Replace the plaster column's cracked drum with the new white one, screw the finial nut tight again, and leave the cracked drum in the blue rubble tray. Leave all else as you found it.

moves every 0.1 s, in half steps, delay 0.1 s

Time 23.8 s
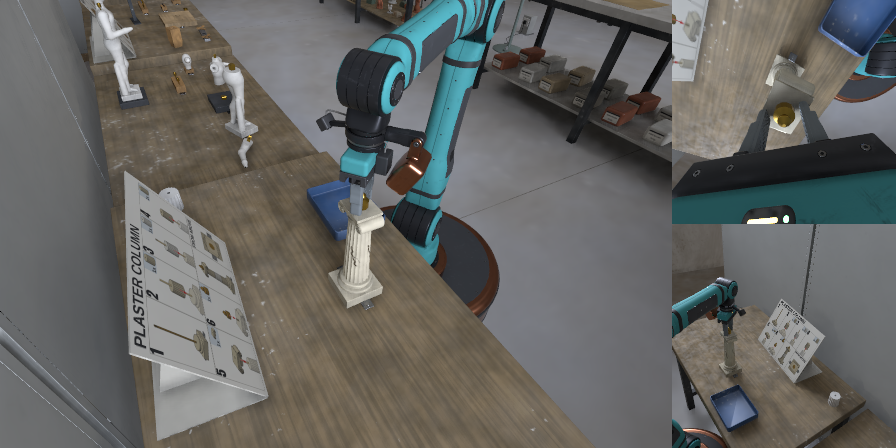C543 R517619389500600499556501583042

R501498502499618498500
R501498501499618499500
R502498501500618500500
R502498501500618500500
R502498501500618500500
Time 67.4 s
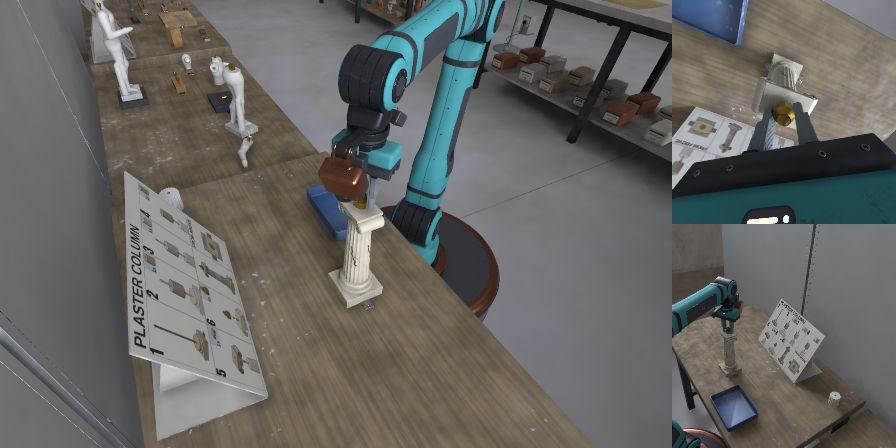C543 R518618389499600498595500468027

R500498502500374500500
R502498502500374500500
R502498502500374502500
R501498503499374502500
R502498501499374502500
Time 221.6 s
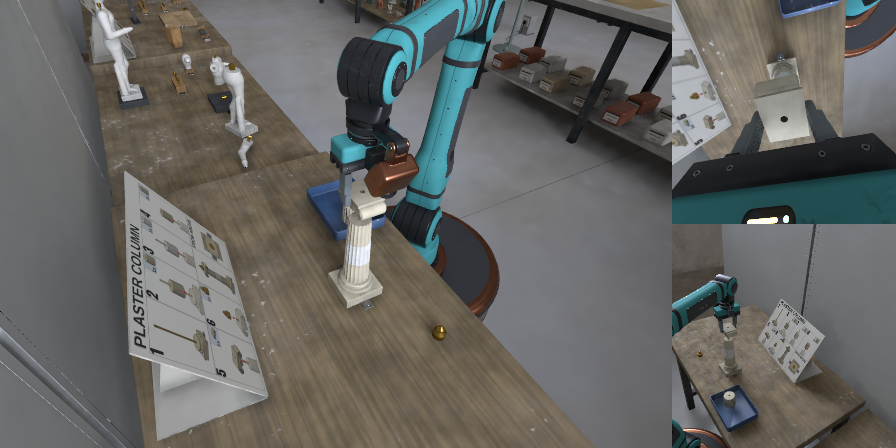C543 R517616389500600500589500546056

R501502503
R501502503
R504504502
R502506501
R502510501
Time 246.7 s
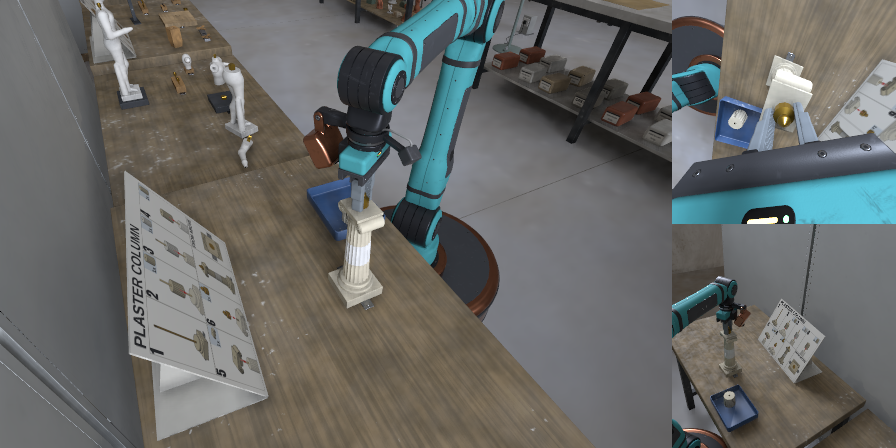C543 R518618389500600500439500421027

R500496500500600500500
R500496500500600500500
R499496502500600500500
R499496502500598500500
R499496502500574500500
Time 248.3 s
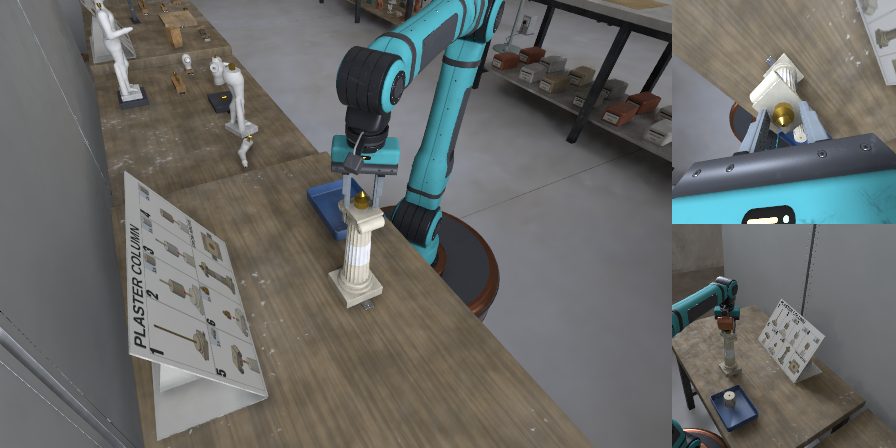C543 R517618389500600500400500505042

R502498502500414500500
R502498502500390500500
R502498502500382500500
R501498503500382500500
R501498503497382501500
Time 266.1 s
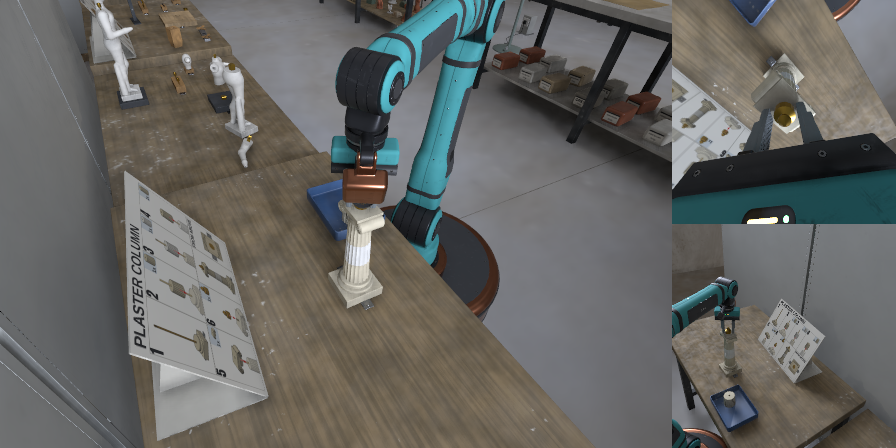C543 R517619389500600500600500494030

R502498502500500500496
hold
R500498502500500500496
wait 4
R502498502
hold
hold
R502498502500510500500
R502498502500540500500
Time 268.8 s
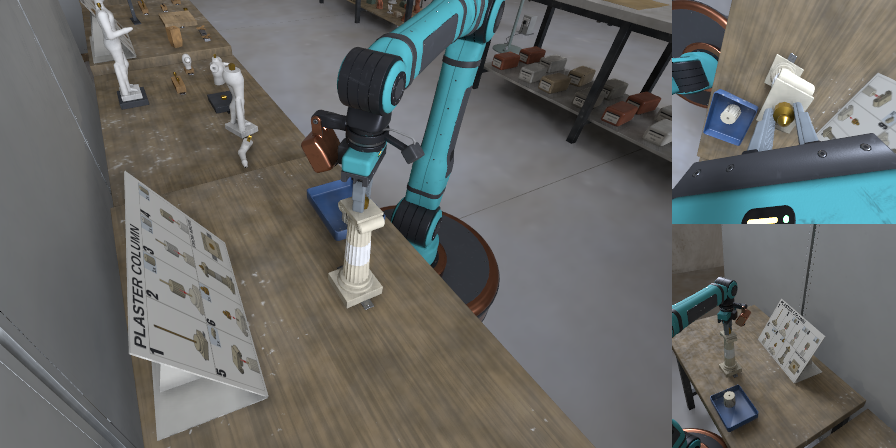C543 R518619389500600500450499414027

R501498502500604500500
R501498501500604500500
R502498501500602500500
R502498501500602500500
R502498501500592500500
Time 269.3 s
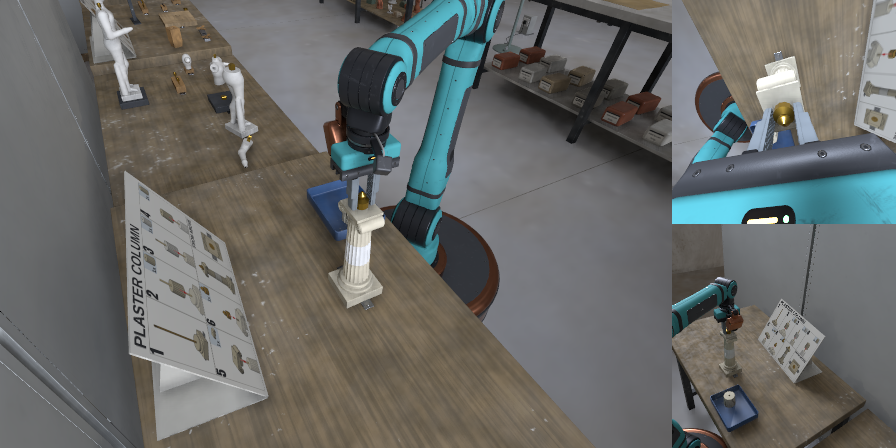C543 R518619389500600500404500471027

R502498502500564500500
hold
hold
hold
hold
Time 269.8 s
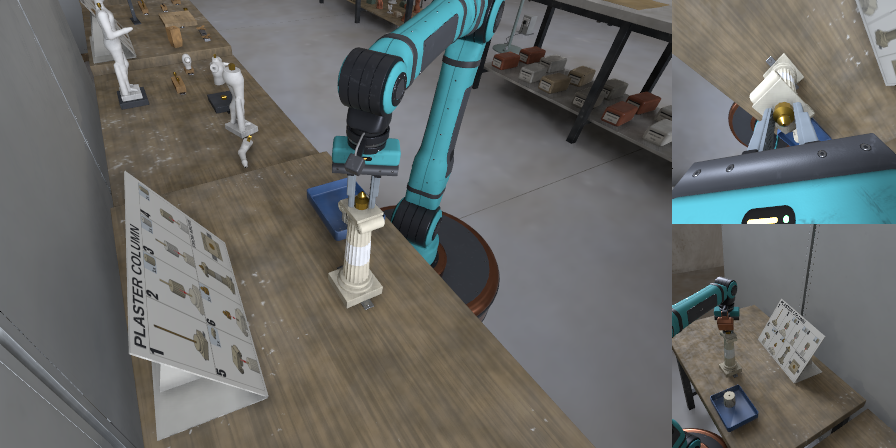C543 R518619389500600500400500506027

R502498502500500500515
hold
hold
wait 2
R500498502500488500500
R500498502500454500500
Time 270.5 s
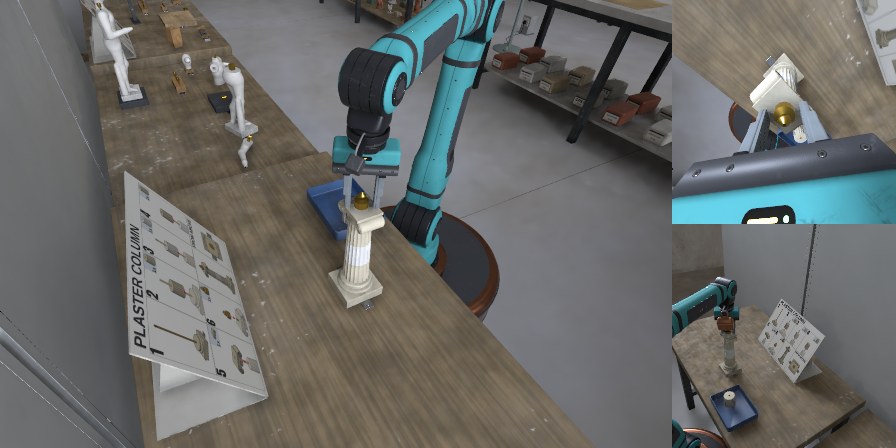C543 R518619389500600500400500506042

R500498500500418500500
R500498500500392500500
R502498500500384500500
R501498503498382499500
R503498504497382501500
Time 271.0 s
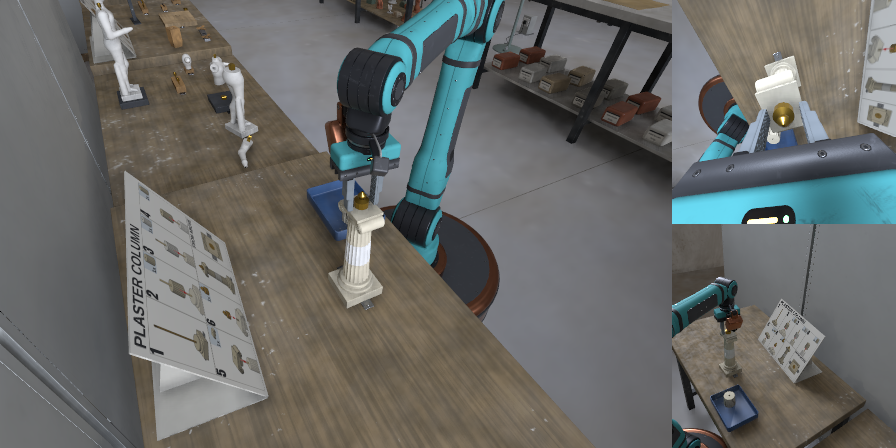C543 R517619389500600500415500447042

R502498501499382502500
R501498501499380501500
R501498502500380500500
R501498502500380500500
R502498501500382500500
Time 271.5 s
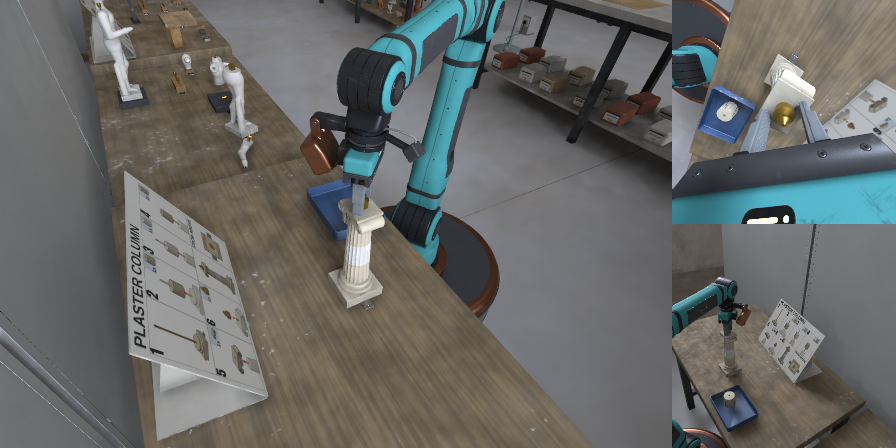C543 R517619389500600499486500401042

R502498502498382500500
R502498502498382500500
R501498502498382499500
R502498501499382502500
R502498501500382500500
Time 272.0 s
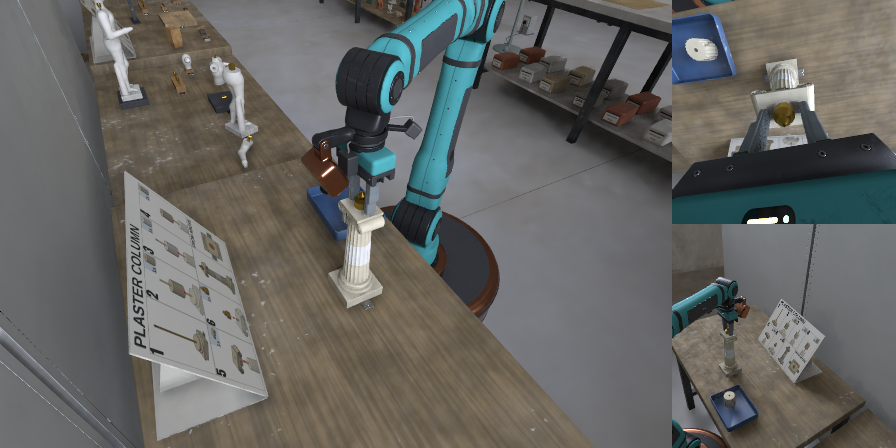C543 R518619389501600499566499425042

R501498501500382500500
R501498502500388500500
R501498502500420500500
R501498502500456500500
hold
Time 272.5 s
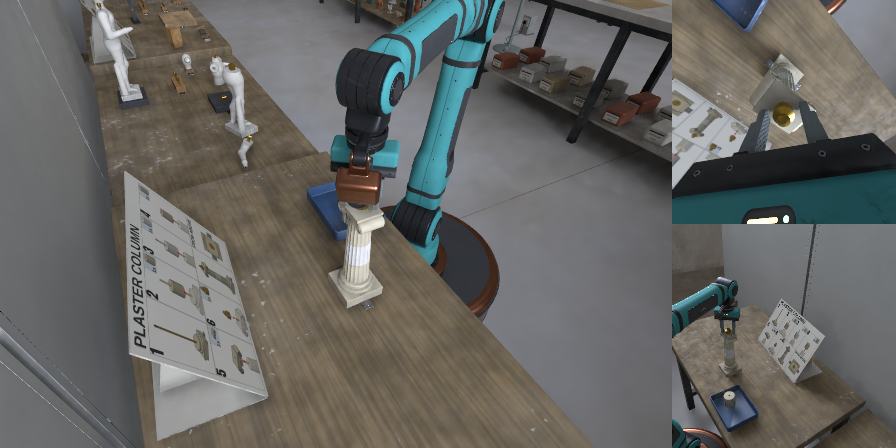C543 R518619389501600500600499490042

R500498502
hold
hold
R502498502498500500496
hold
R502498502500500500496
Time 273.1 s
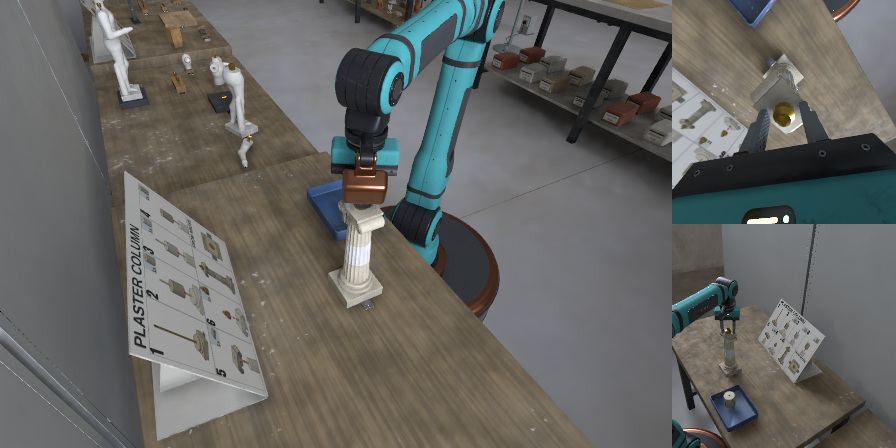C543 R518619389501600500600499494038

R500498502
R500498502500500500496
hold
R502498502500500500496
hold
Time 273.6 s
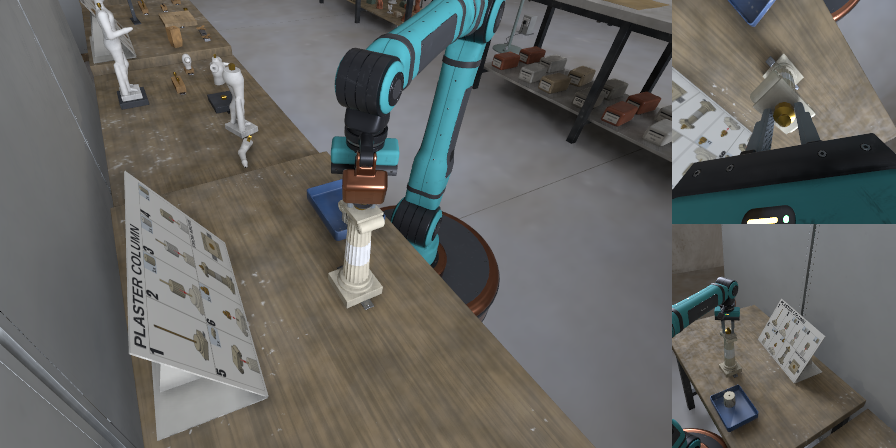C543 R518619389501600500600499494027

R502498502500500500496
hold
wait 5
R500498502500518500500
R502498502500548500500
R500498502500578500500
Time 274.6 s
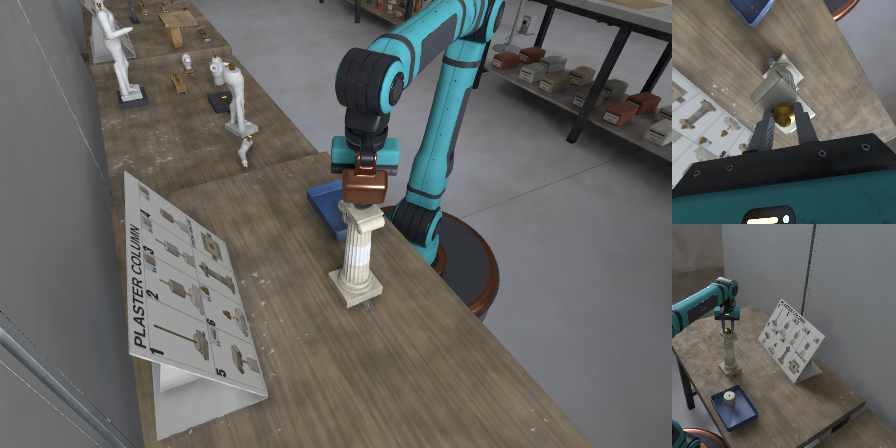C543 R518619389501600500599499489027

R500498500500594500500
R500498500500600500500
R500498500500600500500
R501498502500600500500
R501498502500600500500
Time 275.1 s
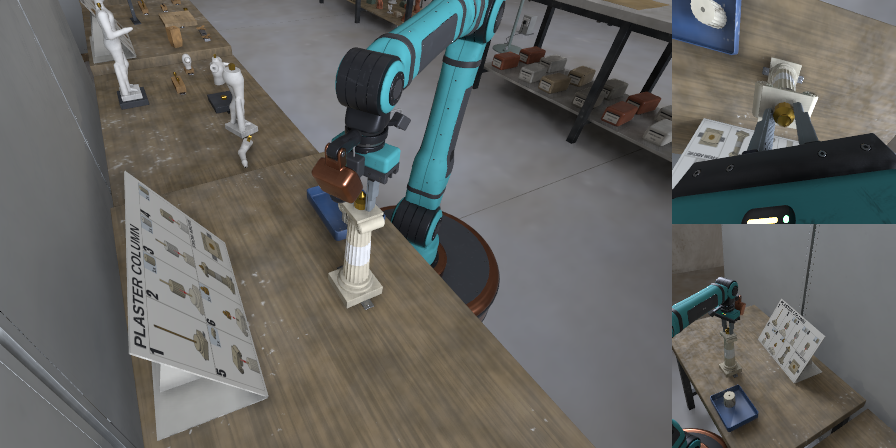C543 R518619389501600499571499429027

R502498501500600500500
R502498501500600500500
R502498501500600500500
R502498501500600500500
R502498502500600500500
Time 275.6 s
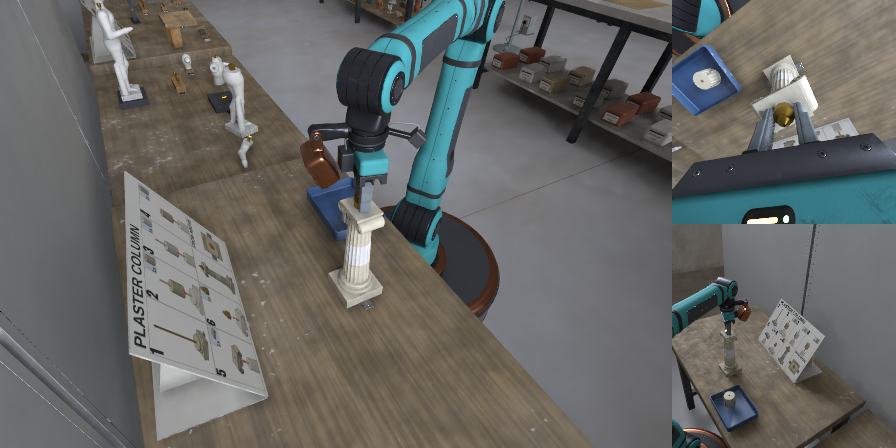C543 R518619389500600499506499400027

R502498502500600500500
R502498502500600500500
R501498502500600500500
R501498502500600500500
R501498502500600500500
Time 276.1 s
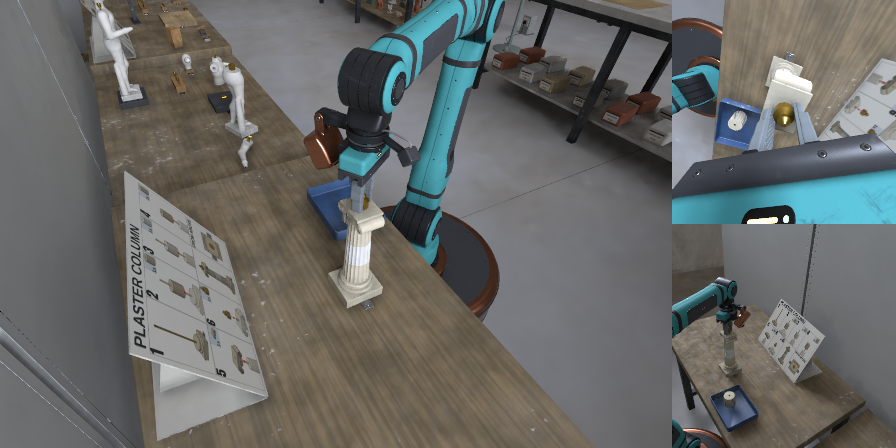C543 R518619389500600499438499421027

R501498501500582500500
R502498501500550500500
R502498501500522500500
hold
hold
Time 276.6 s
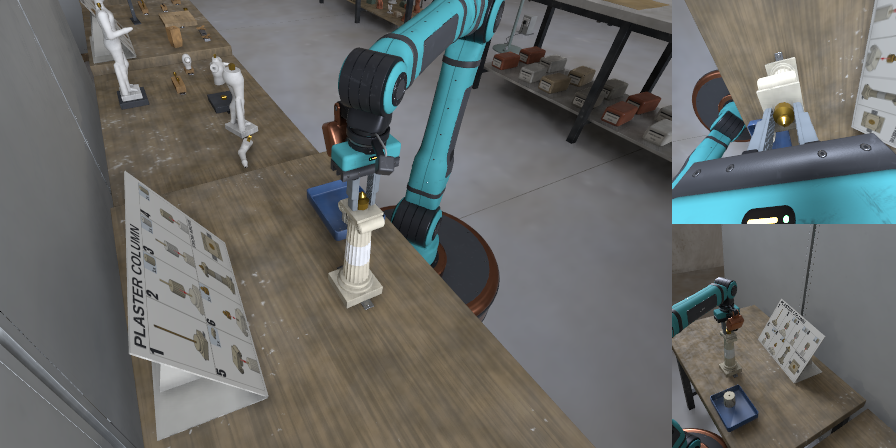C543 R518619389499600499410499455027

hold
R502498501500500500515
hold
hold
hold
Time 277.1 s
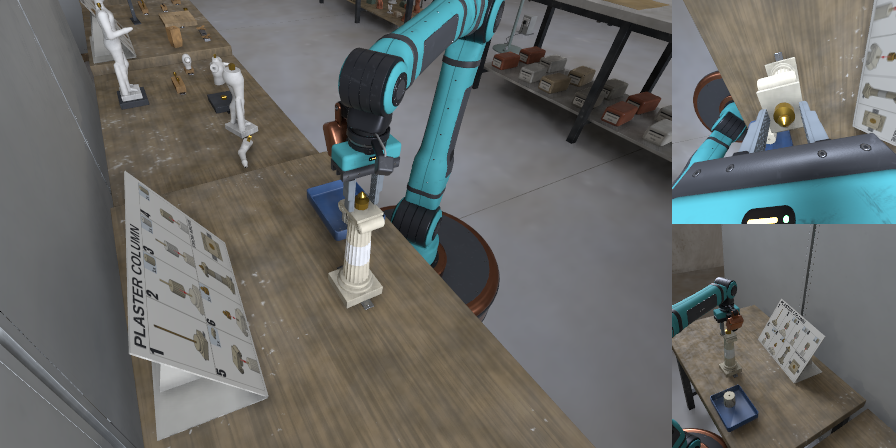C543 R518619389499600500410499456042

hold
R501498503501488498500
R499498502501474498500
R499498502501458498500
R501498503500442500500
R501498503500418500500
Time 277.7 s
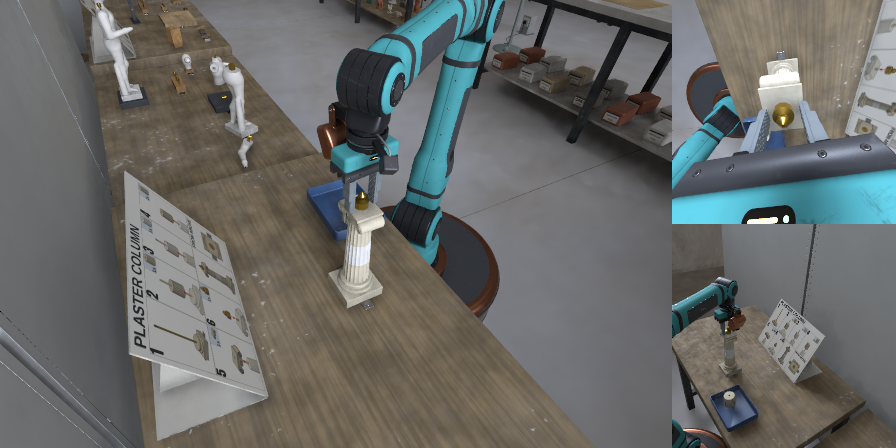C543 R517619389500600500421500439042

R502498501500394500500
R501498501500378500500
R501498502500372500500
R502496504500370500500
R502496501500368500500
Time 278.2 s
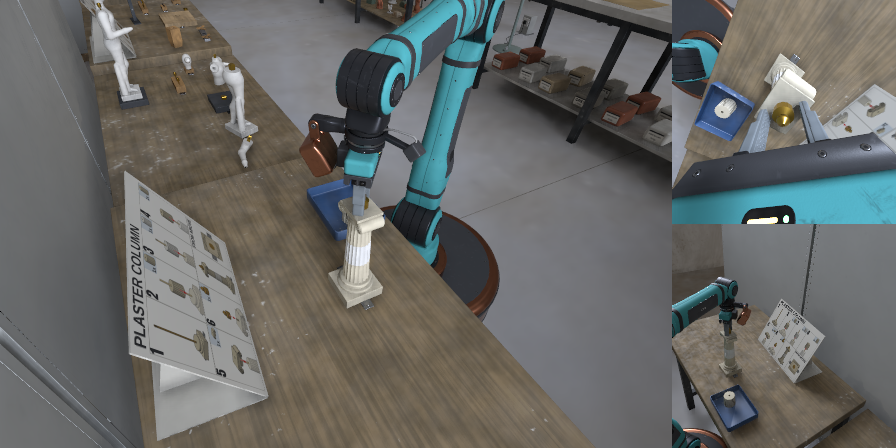C543 R517619389500600501493501400042

R502496502498368500500
R502498500498370500500
R501498503498370499500
R502498501500370500500
R502498501500370500500
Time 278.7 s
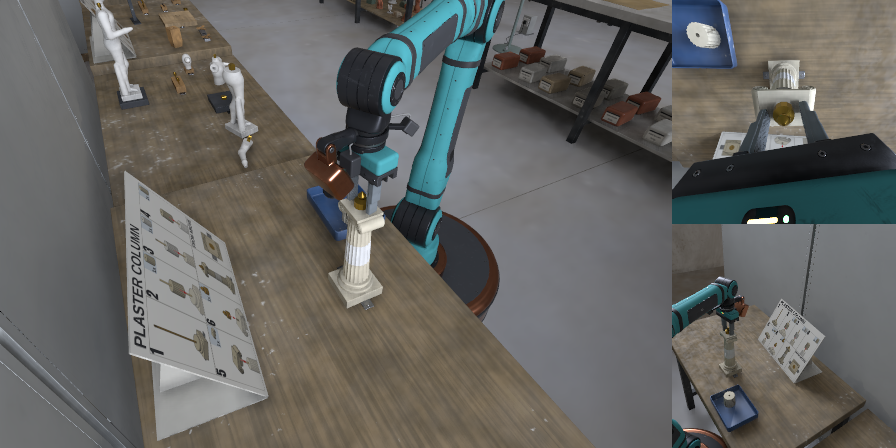C543 R518619389500600500577500436042

R501498502500370500500
R501498502500370500500
R501498502500372500500
R500498502500390498500
R500498502498414498500
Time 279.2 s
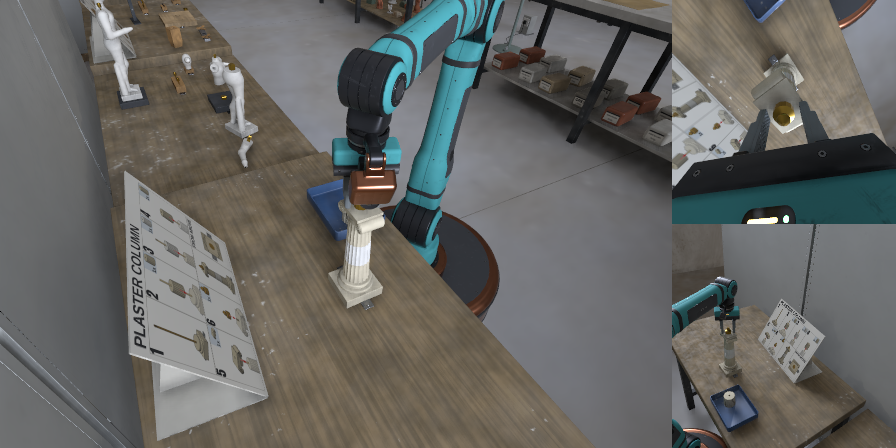C543 R518619389500600500597500523042

R500498502498448500500
hold
R502498501500492500500
hold
hold
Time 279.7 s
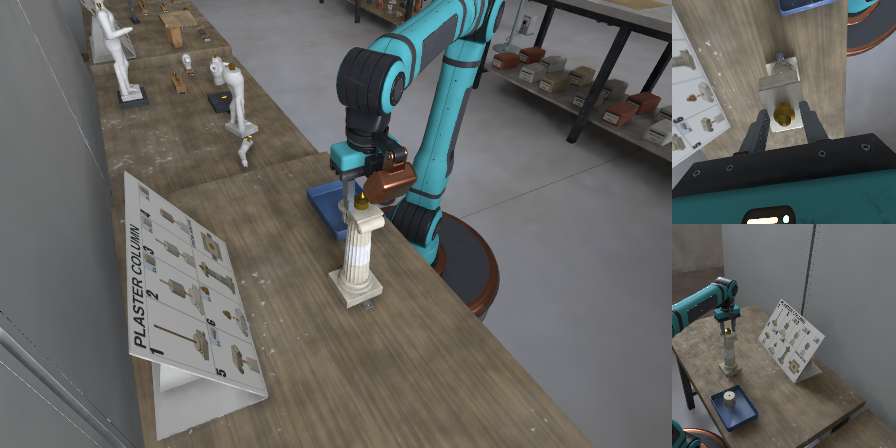C543 R517619389500600500589500545042

hold
R501498503500500500496
hold
R501498503500500500496
R501498503500500500496
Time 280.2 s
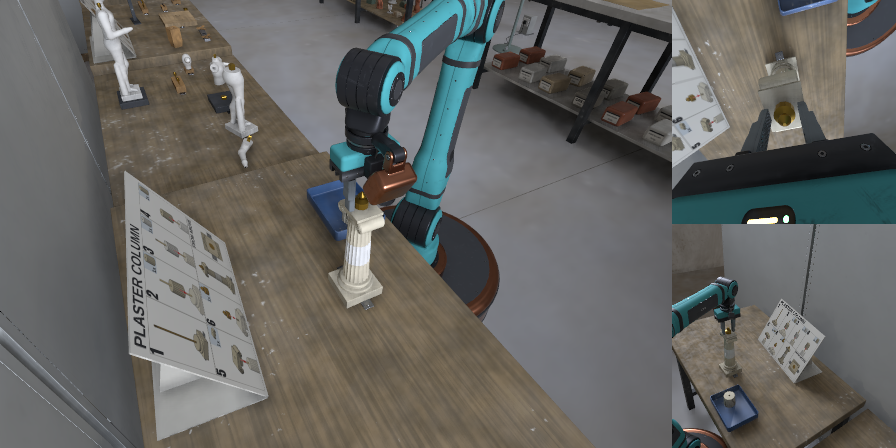C543 R517619389500600500589500545036

R502498501500500500496
R502498501500500500496
R502498501500500500496
R501498503500500500496
R501498503500500500496
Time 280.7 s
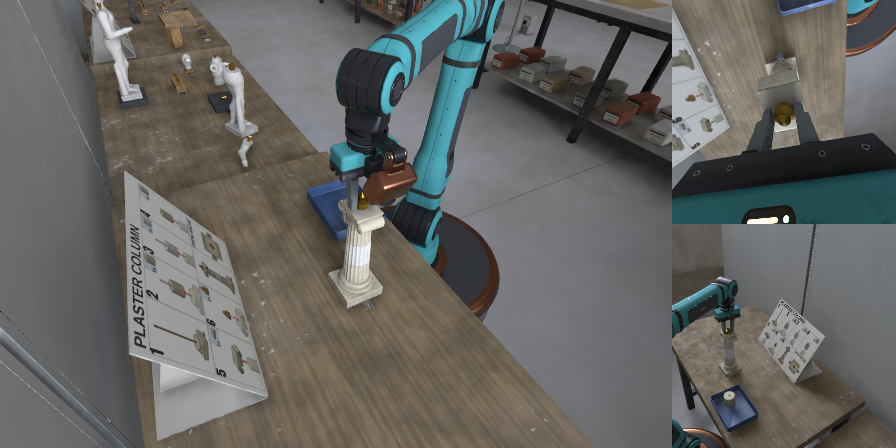C543 R518619389501600500589500545027

hold
hold
R501498503499500502496
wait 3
R501498503500508500500
R499498502500520500500
R499498502500532500500
R499498502500538500500
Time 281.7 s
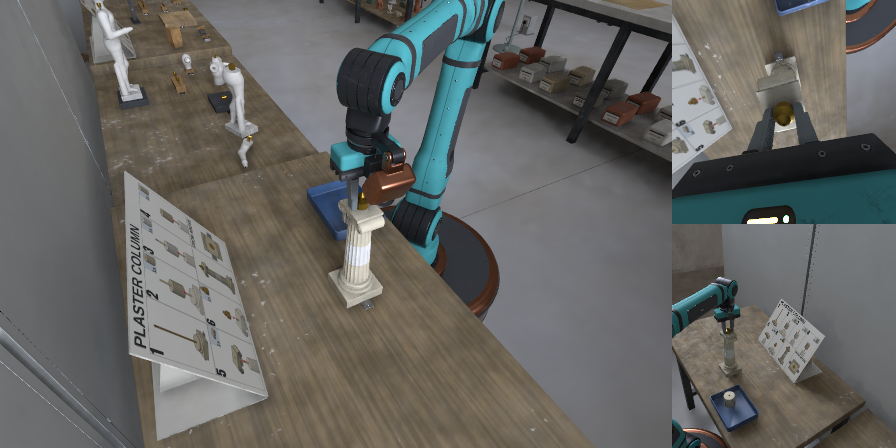C543 R518619389500600500593500537027

R502498501500540500500
R502498501500540500500
R502498501500540500500
R502498500500540500500
R502498500500540500500
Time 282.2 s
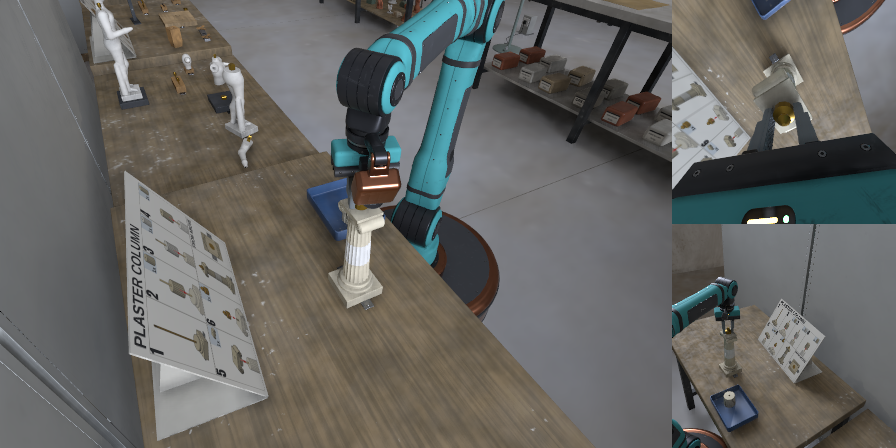C543 R518619389500600500600500509027

R502498502500540500500
R502498502500540500500
R502498502500540500500
R502498502500540500500
R502498502500540500500
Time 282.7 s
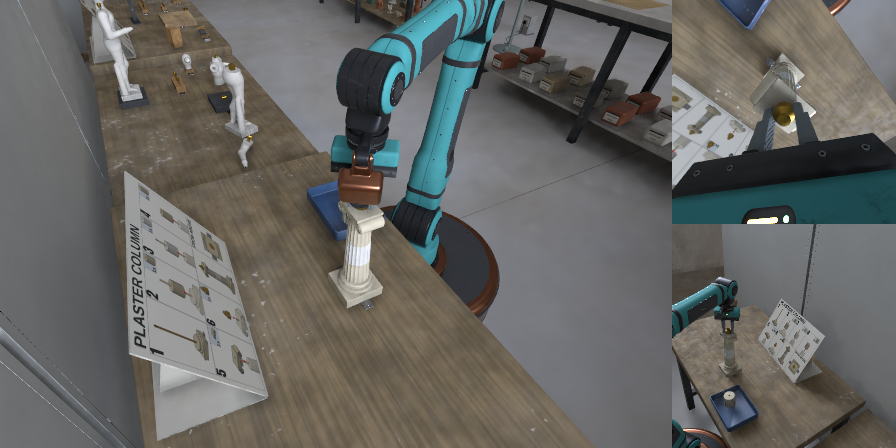C543 R518619389500600500598500480027

R502498502500540500500
R501498502500540500500
R501498502500540500500
R501498502500540500500
R501498502500532500500
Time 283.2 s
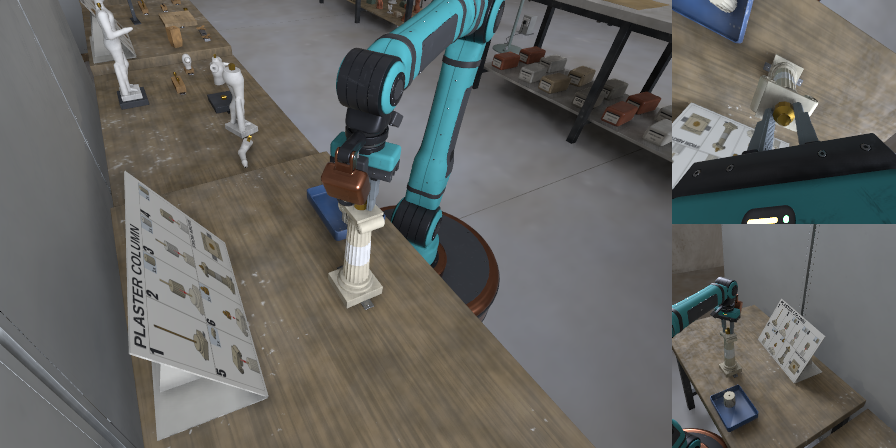C543 R517619389500600500588500452027

R501498502500520500500
hold
hold
hold
R501498502500506500500
R501498502500532500500
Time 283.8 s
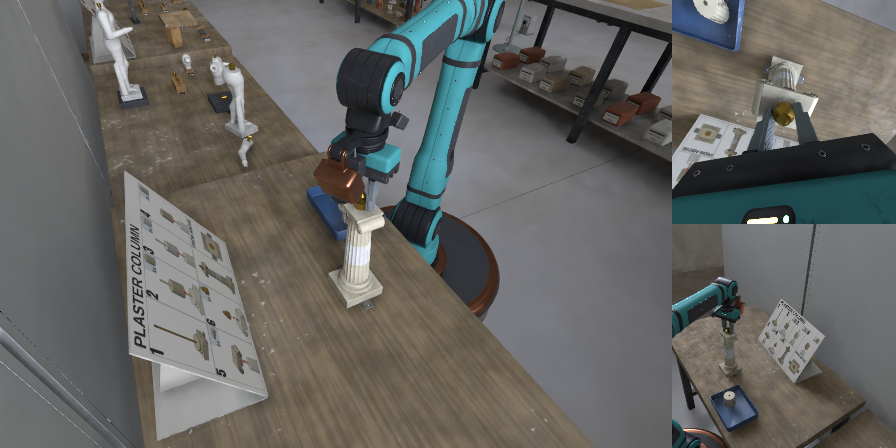C543 R517619389500600500583500445027

R501498502500564500500
R501498502500588500500
R501498501500598500500
R500498503500600500500
R501498503500600500500
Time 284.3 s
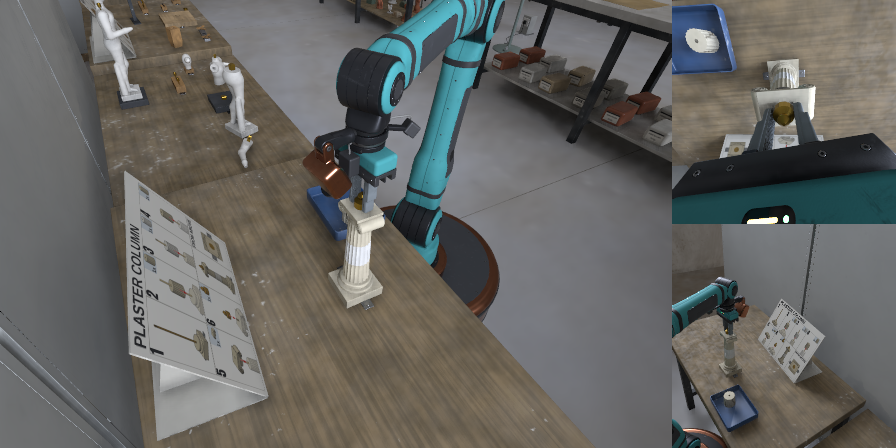C543 R517619389500600500546500411027

R501498503500600500500
R501498502500600500500
R502498502500600500500
R502498502500600500500
R502498502500598500500
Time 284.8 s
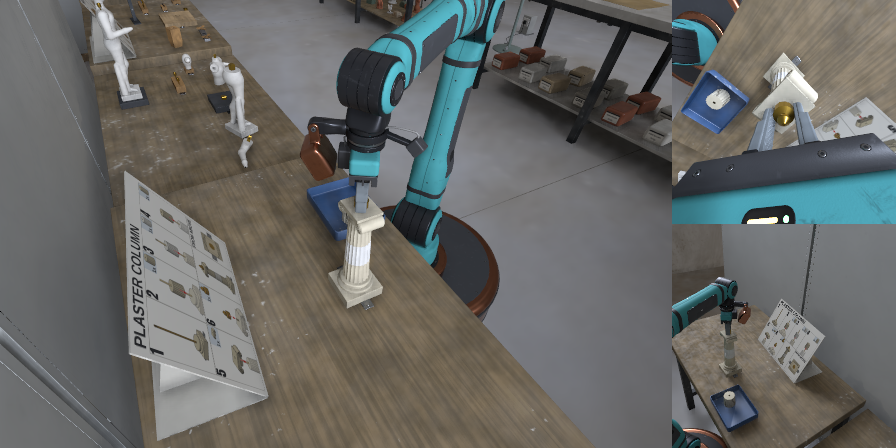C543 R517619389500600500476500403027

R503498501500598500500
R503498501502600499500
R501498502502600499500
R501498501500600500500
R502498501500600500500
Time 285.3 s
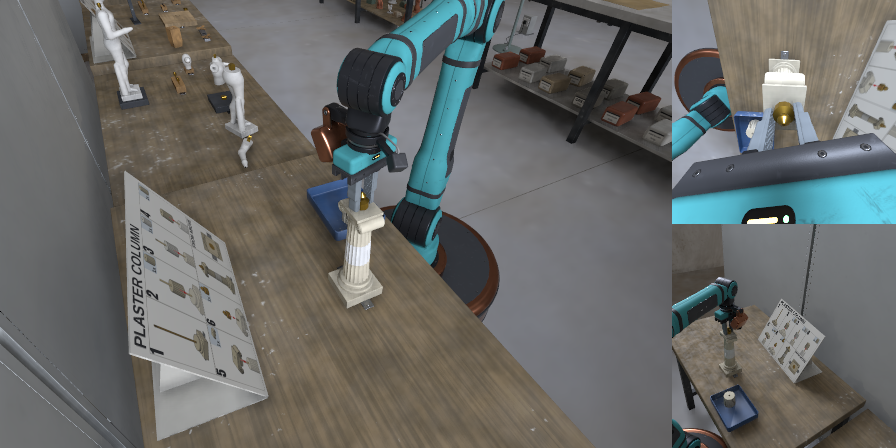C543 R517619389500600500418500443027

R502498501500600500500
R502498501500594500500
R502498500500568500500
hold
hold
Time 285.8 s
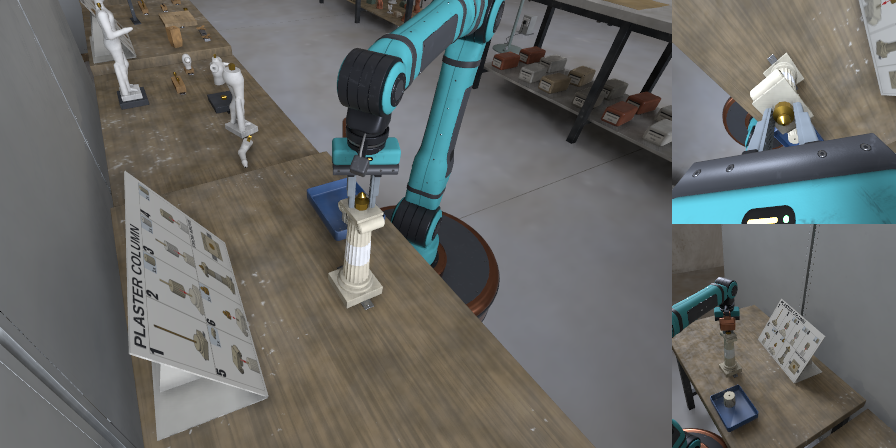C543 R518619389500600500400500504027

hold
hold
R502498502500500500515
hold
hold
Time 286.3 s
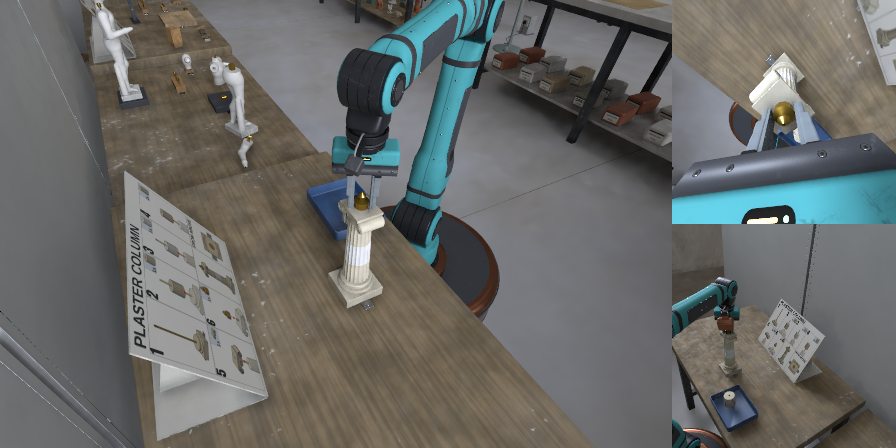C543 R518619389500600500400500506042

hold
hold
R500498502500480500500
R500498500500442500500
R500498500500408500500
R502498500500388500500
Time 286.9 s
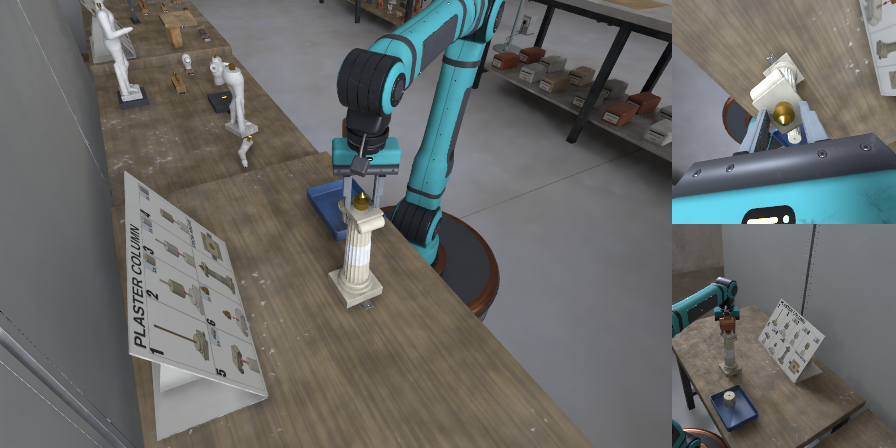C543 R518619389500600500402500481042

R502498502498382500500
R501498503498382499500
R501498503500382500500
R502498501499382502500
R503498500498380501500
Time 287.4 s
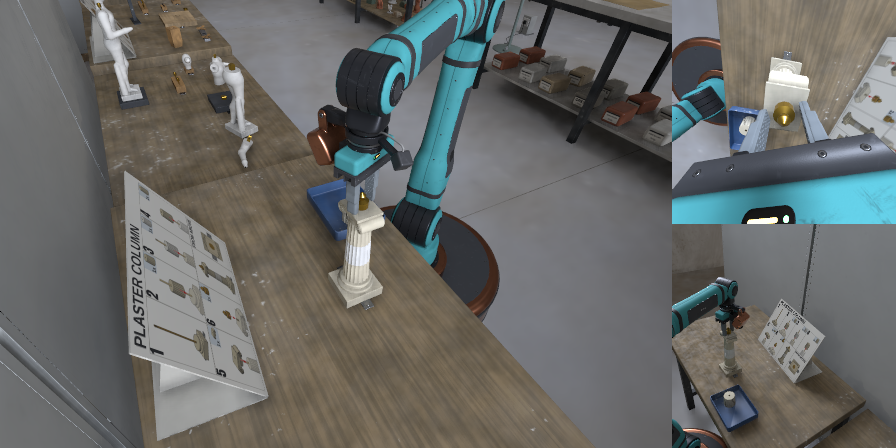C543 R517619389500600500450501414042

R503498501498380501500
R501498502500380500500
R500498502500382500500
R500498502500382500500
R502498502498382500500
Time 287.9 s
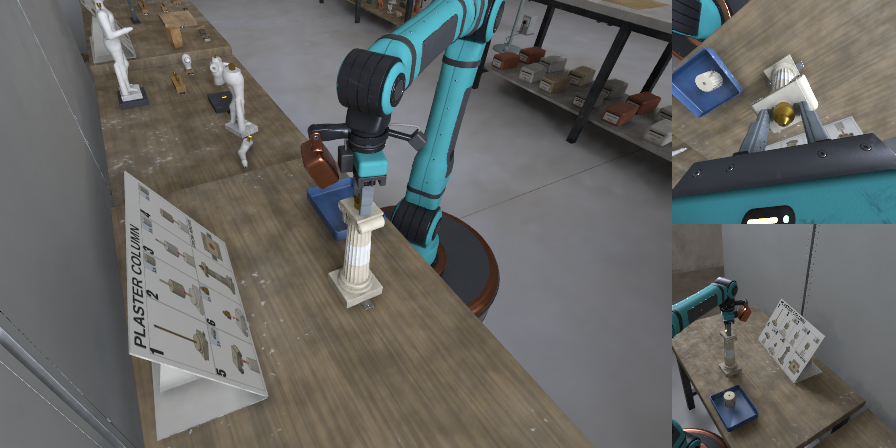C543 R518619389500600500533500406042

R501498503498382499500
R501498503498382499500
R502498501500382500500
R501498502500380500500
R503498501500394500500
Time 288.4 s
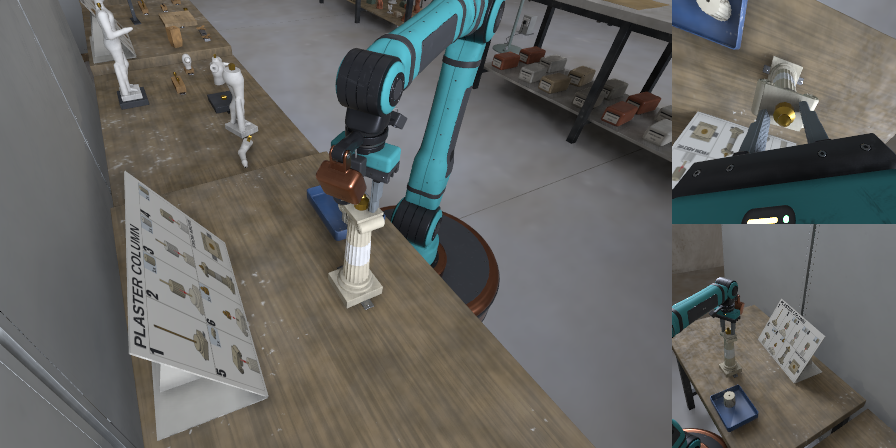C543 R518619389500600500593500464042

R501498502500430500500
hold
hold
hold
hold
R502498502500500500496
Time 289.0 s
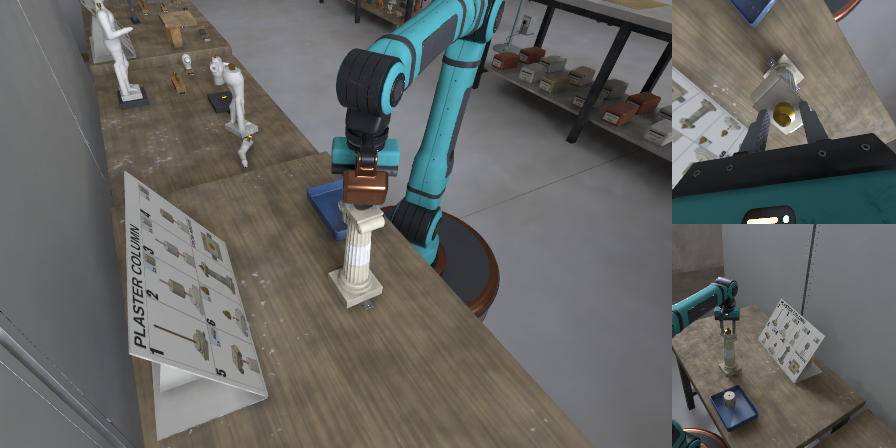C543 R518619389500600500600500494042

hold
R502498502500500500496
hold
R500498502498500500496
hold
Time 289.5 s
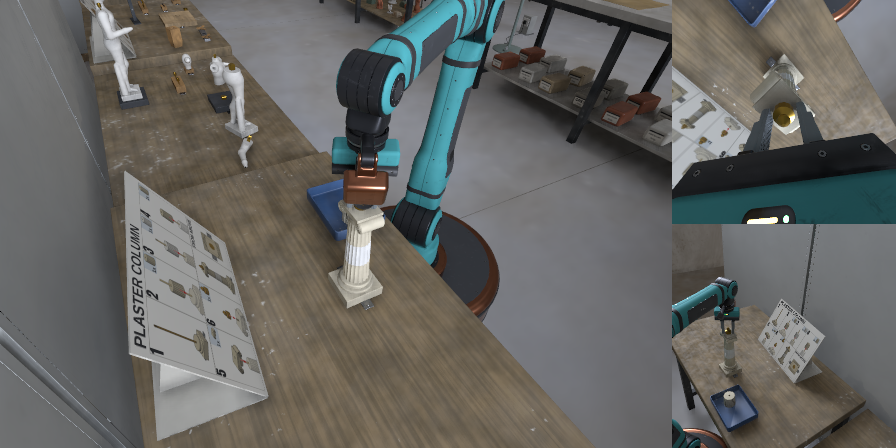C543 R518619389500600500600500494030

R500498502500500500496
hold
R502498500500500500496
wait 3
R502498502
hold
hold
R502498502500512500500
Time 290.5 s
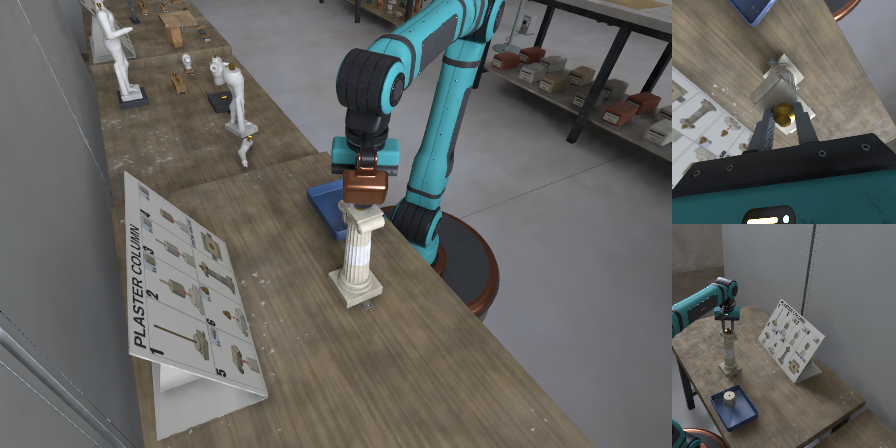C543 R518619389500600500600500494027

R502498502500544500500
R502498502500574500500
R502498502500596500500
R501498502500602500500
R501498502500602500500
